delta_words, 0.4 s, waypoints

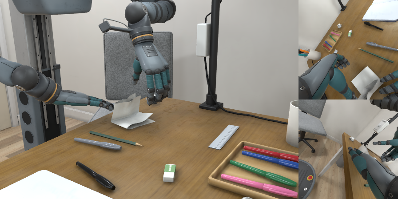R -199 348 860, 19 97 13, 79 -23 57, 28, tips 55 104 74, 27 144 97, 4 150 106, -18 144 97, -40 123 85. L -17 250 837, -10 98 18, -50 -20 84, 94, tips 8 25 117, 21 -84 126, 4 -84 125, -12 -85 122, -28 -87 110. Camera 1085, 0 30 95, 100 2 0

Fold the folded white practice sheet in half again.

R left 12 down 1 near 7 open 1t501500500i500499500m500503496r500501500 L left 14 down 2 ccw 2 tipleft 1 open 1t500503498i500500500m500501500r500500500
